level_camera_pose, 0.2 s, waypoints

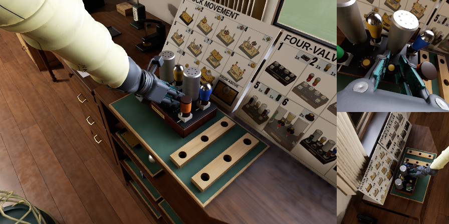R 11 492 530, 55 72 43, 62 0 -79, 25. Camera 596, -1 73 68, 100 1 0
R503623382555572543562500421025

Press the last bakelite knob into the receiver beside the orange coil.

R503623382555572543562500421000
